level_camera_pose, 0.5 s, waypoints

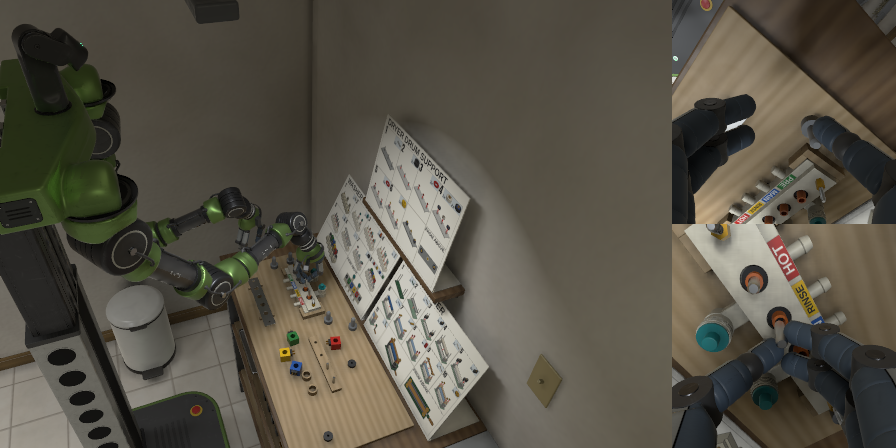R -54 1267 1216, -11 99 0, -99 -11 5, 0, tips 0 -9 145, 12 9 147, -12 5 145. L -244 1229 1334, 1 100 0, 54 0 84, 39, tips 0 29 146, 12 -27 146, -12 -27 146. Base. Camera 1353, 2 65 76, 100 -4 0
R487817554489599500401489505000t500500500i500500500m500500500 L439807584501600500554500584039t500500500i500500500m500500500 B500500500

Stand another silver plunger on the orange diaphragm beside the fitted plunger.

R486817554492600496400492505000t500503499i500496499 L439807584500600500554500584039
